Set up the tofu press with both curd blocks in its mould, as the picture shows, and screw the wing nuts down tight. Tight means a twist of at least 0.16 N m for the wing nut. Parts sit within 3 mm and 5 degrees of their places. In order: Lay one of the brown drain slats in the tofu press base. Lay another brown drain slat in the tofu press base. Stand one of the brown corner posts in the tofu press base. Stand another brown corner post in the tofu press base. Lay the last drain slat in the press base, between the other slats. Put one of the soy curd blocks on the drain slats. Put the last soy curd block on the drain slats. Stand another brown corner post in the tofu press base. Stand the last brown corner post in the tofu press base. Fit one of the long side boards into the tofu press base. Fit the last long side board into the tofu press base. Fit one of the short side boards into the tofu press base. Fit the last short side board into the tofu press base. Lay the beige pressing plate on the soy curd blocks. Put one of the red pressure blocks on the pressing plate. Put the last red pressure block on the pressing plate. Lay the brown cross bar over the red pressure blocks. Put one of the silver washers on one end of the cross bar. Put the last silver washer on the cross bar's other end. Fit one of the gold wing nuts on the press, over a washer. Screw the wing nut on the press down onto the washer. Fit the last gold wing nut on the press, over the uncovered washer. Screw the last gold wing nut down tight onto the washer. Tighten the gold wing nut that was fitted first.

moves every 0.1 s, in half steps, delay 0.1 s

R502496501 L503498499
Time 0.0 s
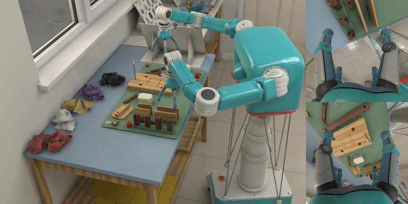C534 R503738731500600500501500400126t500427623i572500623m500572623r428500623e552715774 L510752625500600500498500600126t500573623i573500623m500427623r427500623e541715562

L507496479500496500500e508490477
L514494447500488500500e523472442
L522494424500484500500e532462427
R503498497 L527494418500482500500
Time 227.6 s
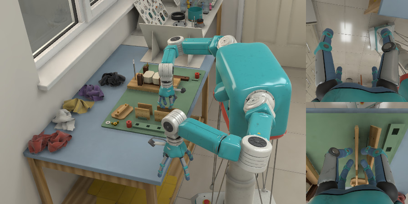C534 R502782653500600500410500456029t500479622i520500622m500521622r479500622e520731723 L505750507500600500446500584126t500573623i573500623m500427623r427500623e565700466

R501506498t500499501i503500501m500502501r498500501
R501506498r498500501
R503506499m500503502
R502506501
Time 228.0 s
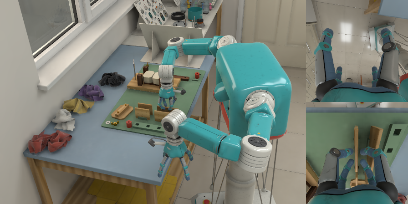C534 R502784652500600500410500456030t500478623i521500623m500522622r479500623e520732723 L505750507500600500446500584126t500573623i573500623m500427623r427500623e565700466

hold
hold
hold
Rt500505500i496500500m500494500r504500500
hold
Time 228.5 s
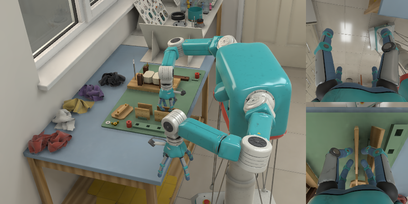C534 R502785653500600500410500456031t500478623i522500623m500523623r478500623e520733723 L505750507500600500446500584126t500573623i573500623m500427623r427500623e565700466

Rt500505500i496500500m500494500r505500500
Rt500505500i495500500m500494500r505500500
Rt500505500m500494500r505500500
Rt500505500i495500500m500494500r505500500
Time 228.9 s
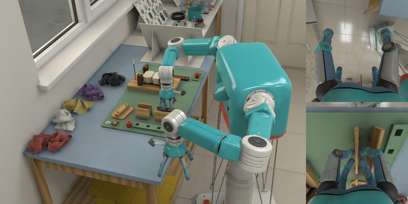C534 R502785653500600500410500456018t500485623i517500623m500516624r483500623e520733723 L505750507500600500446500584126t500573623i573500623m500427623r427500623e565700466

Rt500505500i495500500m500494499r505500500
Rt500500499i495500500m500499499r505500500
Rt500502499i499500500m500497499r502500500
Rt500508496i491500495m500488494r509500495
Rt500514493i483500490m500479489r517500490
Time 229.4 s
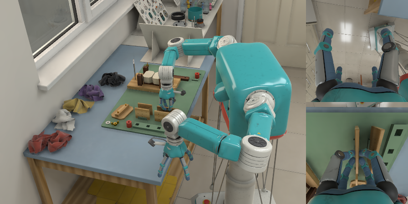C534 R502785653500600500410500456013t500487623i514500624m500513624r487500624e520733723 L505750507500600500446500584126t500573623i573500623m500427623r427500623e565700466

Rt500517490i478500485m500475484r522500485
Ri479500486r521500486
Rt500515491i480500487m500477485
hold
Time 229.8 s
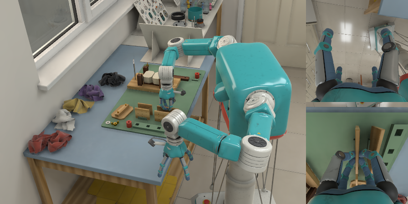C534 R502785653500600500410500456008t500489623i512500622m500511623r489500622e520733723 L505750507500600500446500584126t500573623i573500623m500427623r427500623e565700466

hold
R503482499
R503466499
R502448501
R502436501
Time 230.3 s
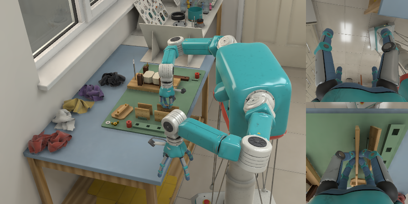C534 R502779652500600500410500456008t500489623i511500622m500511623r489500622e519730723 L505750507500600500446500584126t500573623i573500623m500427623r427500623e565700466

R502426501
R498422504
R489428519
R481438538
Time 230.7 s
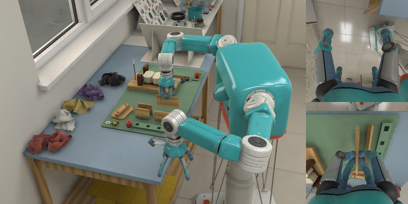C534 R501764654500600500410500456008t500489623i511500622m500511623r489500622e518721724 L505750507500600500446500584126t500573623i573500623m500427623r427500623e565700466

R476458555
R473478562
R469488567
R465488570
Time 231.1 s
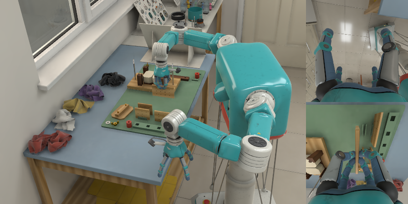C534 R494758667500600500410500456008t500489623i511500622m500511623r489500622e525717732 L505750507500600500446500584126t500573623i573500623m500427623r427500623e565700466

R466486573
R468484573
R469484572
R468484569
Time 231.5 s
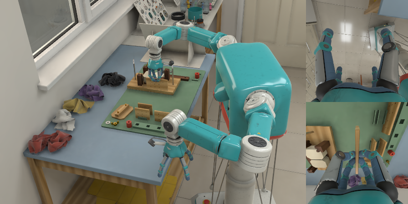C534 R487756683500600500410500456008t500489623i511500622m500511623r489500622e532714739 L505750507500600500446500584126t500573623i573500623m500427623r427500623e565700466

R465484570
R467486571
R475488572
R481490573
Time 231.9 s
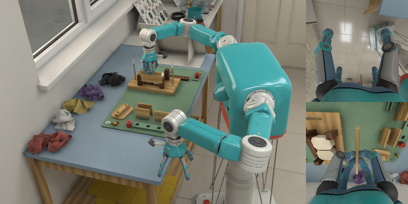C534 R480753699500600500410500456008t500489623i511500622m500511623r489500622e536712743 L505750507500600500446500584126t500573623i573500623m500427623r427500623e565700466

R494492574
R507496575
R516498574502502501500
R518496573
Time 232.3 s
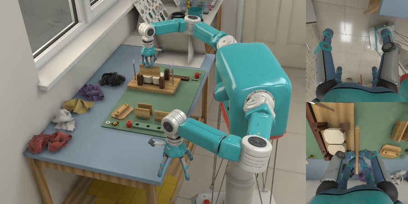C534 R480753715500600500410500457008t500489623i511500622m500511623r489500622e544710747 L505750507500600500446500584126t500573623i573500623m500427623r427500623e565700466

R517494575
R518496580
R521498581
R525500578
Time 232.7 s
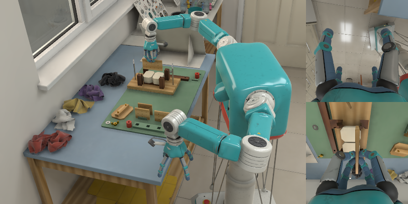C534 R484753732500600500410500457008t500489623i511500622m500511623r489500622e554706752 L505750507500600500446500584126t500573623i573500623m500427623r427500623e565700466

R522500571500500500500
R518498560
R513504541
R506510520
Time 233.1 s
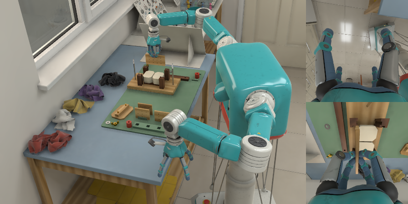C534 R488754745500600500410500457008t500489623i511500622m500511623r489500622e560704753 L505750507500600500446500584126t500573623i573500623m500427623r427500623e565700466

R503512508
R501510503
R503508499
R503506499
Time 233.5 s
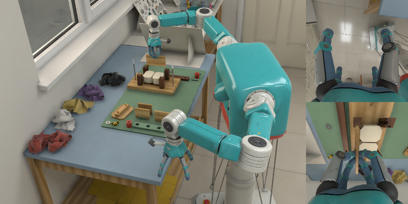C534 R488757746500600500410500457008t500489623i511500622m500511623r489500622e560704754 L505750507500600500446500584126t500573623i573500623m500427623r427500623e565700466

R503504499
R501502498
R500502500
R500500500
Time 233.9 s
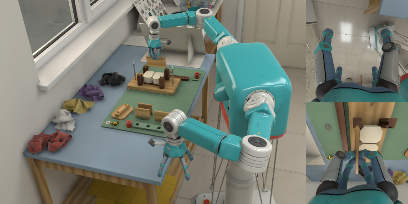C534 R488759746500600500410500457008t500489623i511500622m500511623r489500622e560705754 L505750507500600500446500584126t500573623i573500623m500427623r427500623e565700466

R500498500
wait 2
R500498500
hold
R502498501499500502500
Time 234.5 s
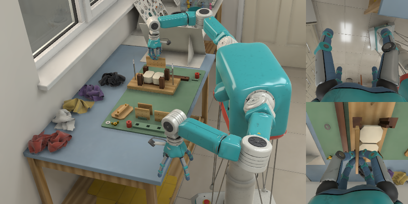C534 R488759746500600500410500457008t500489623i511500622m500511623r489500622e560705754 L505750507500600500446500584126t500573623i573500623m500427623r427500623e565700466

R502498501
R502498501
R501500503497500501500
hold
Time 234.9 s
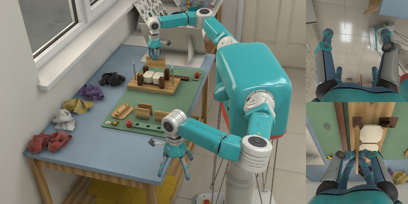C534 R488760746499600500410499457008t500489623i511500622m500511623r489500622e560705754 L505750507500600500446500584126t500573623i573500623m500427623r427500623e565700466

R502496501500500500500
hold
R501496498
hold
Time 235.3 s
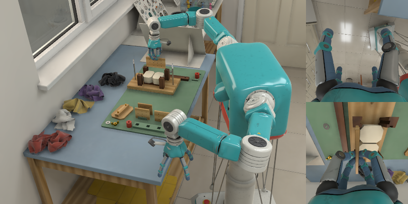C534 R488760746499600499410499457008t500489623i511500622m500511623r489500622e560705754 L505750507500600500446500584126t500573623i573500623m500427623r427500623e565700466

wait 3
R502498501
hold
R503498503
R503498503
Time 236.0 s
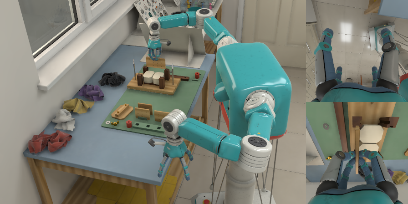C534 R488760746499600499410499457008t500489623i511500622m500511623r489500622e561705754 L505750507500600500446500584126t500573623i573500623m500427623r427500623e565700466

R502500501
R500502500e499494497
R500504500
R500502500
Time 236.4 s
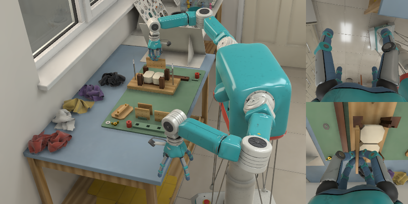C534 R488761747499600499410499457008t500490623i511500622m500511623r489500622e560705754 L505750507500600500446500584126t500573623i573500623m500427623r427500623e565701467

R502502501
R503506499
R503506499
R502506501
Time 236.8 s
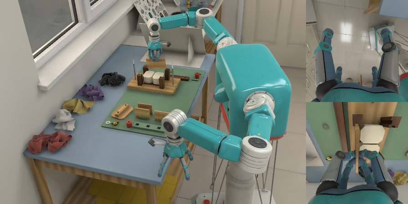C534 R488762746499600499410499457008t500490622i511500622m500511623r489500622e560705754 L505750507500600500446500584126t500573623i573500623m500427623r427500623e565701467

R502496501
hold
hold
hold
